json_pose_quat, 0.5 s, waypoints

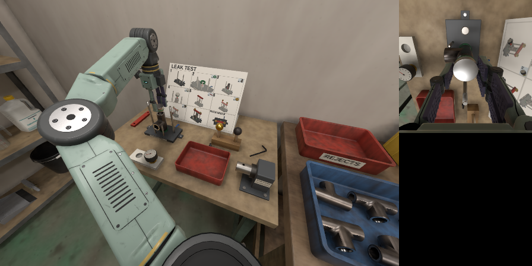R 747 307 162, 1 0 -100, 98 -19 0, 40. Base. Head 11 41. Camera 238 17 483, 74 15 -66, 20 -98 0
{"arm": {"position": [0.747, 0.307, 0.162], "rotation": [0.002, 0.771, 0.637, 0.002], "gripper": 0.040}, "base": [0.000, 0.000, 0.000], "head": [0.200, 0.721]}

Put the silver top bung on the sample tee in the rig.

{"arm": {"position": [0.746, 0.307, 0.152], "gripper": 0.001}}
